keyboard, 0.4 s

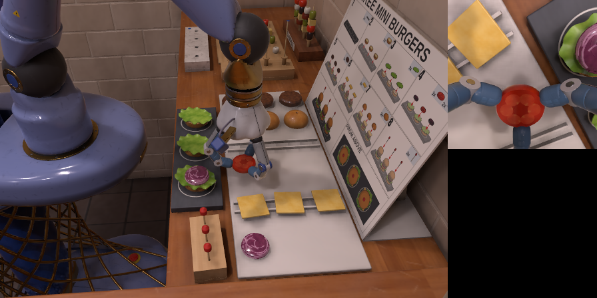R 28 486 523, 1 100 -1, -55 1 84, 39, tips 0 -30 132, 23 13 132, -23 13 132. Base. Camera 1435, -1 65 76, 100 2 0

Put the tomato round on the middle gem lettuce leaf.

> a66 w61 x15 index 0 -1 0
